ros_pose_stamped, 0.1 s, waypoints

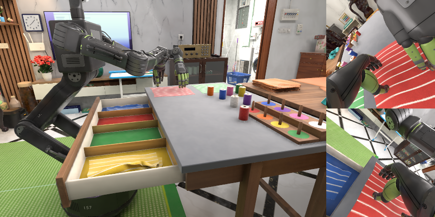R 419 100 792, -1 0 -100, -15 99 0, 55, tips 15 12 124, 21 82 125, 4 82 126, -12 83 122, -28 85 109. L 566 116 777, -1 0 -100, -15 99 0, 62, tips 15 -8 124, 21 -86 126, 4 -86 126, -13 -86 122, -28 -89 109. Base. Camera 413 -1085 1041, 3 94 -33, 100 -5 -2
right_pose: {position: {x: 0.4193, y: 0.1004, z: 0.7917}, orientation: {x: 0.075, y: -0.997, z: -0.001, w: 0.003}}
right_gripper: {position: 0.0553}
right_thumb: {thumb_x: 0.0148, thumb_y: 0.0119, thumb_z: 0.1244}
right_index: {index_x: 0.0211, index_y: 0.0821, index_z: 0.1255}
right_middle: {middle_x: 0.0042, middle_y: 0.0822, middle_z: 0.1257}
right_ring: {ring_x: -0.0124, ring_y: 0.0827, ring_z: 0.1219}
right_little: {little_x: -0.0276, little_y: 0.0845, little_z: 0.1094}
left_pose: {position: {x: 0.5659, y: 0.1162, z: 0.7767}, orientation: {x: 0.076, y: -0.997, z: 0.000, w: 0.005}}
left_gripper: {position: 0.0624}
left_thumb: {thumb_x: 0.0150, thumb_y: -0.0081, thumb_z: 0.1241}
left_index: {index_x: 0.0212, index_y: -0.0855, index_z: 0.1255}
left_middle: {middle_x: 0.0038, middle_y: -0.0856, middle_z: 0.1255}
left_ring: {ring_x: -0.0126, ring_y: -0.0859, ring_z: 0.1221}
left_little: {little_x: -0.0280, little_y: -0.0889, little_z: 0.1093}
base: {forward: 0.0000, left: 0.0000, turn_left: 0.000}

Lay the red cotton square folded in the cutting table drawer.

right_pose: {position: {x: 0.4389, y: 0.0912, z: 0.7930}, orientation: {x: 0.078, y: -0.997, z: -0.001, w: 0.000}}
right_gripper: {position: 0.0542}
right_thumb: {thumb_x: 0.0150, thumb_y: 0.0126, thumb_z: 0.1242}
right_index: {index_x: 0.0212, index_y: 0.0812, index_z: 0.1255}
right_middle: {middle_x: 0.0041, middle_y: 0.0820, middle_z: 0.1257}
right_ring: {ring_x: -0.0125, ring_y: 0.0825, ring_z: 0.1219}
right_little: {little_x: -0.0276, little_y: 0.0835, little_z: 0.1094}
left_pose: {position: {x: 0.5846, y: 0.1074, z: 0.7768}, orientation: {x: 0.078, y: -0.997, z: 0.002, w: -0.001}}
left_thumb: {thumb_x: 0.0150, thumb_y: -0.0079, thumb_z: 0.1241}
left_index: {index_x: 0.0212, index_y: -0.0857, index_z: 0.1255}
left_middle: {middle_x: 0.0038, middle_y: -0.0857, middle_z: 0.1255}
left_ring: {ring_x: -0.0125, ring_y: -0.0853, ring_z: 0.1221}
left_little: {little_x: -0.0279, little_y: -0.0889, little_z: 0.1093}
base: {forward: 0.0003, left: 0.0004, turn_left: 0.000}
